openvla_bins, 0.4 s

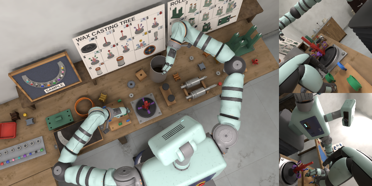R 117 -113 1183, -38 56 74, -19 74 -65, 17, tips 13 19 104, 13 60 106, 5 37 62. L -79 112 1319, 19 19 96, -89 45 8, 18, tips 13 -18 105, 12 -60 105, 6 -37 62. Base. Camera 1337, 0 -28 -96

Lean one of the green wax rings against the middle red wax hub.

128 128 128 128 128 128 56 128 128 128 128 128 128 128 128 128 128 128 128 126 128 128 44 128 125 128 128 130 128 128 128 128 128 128 128
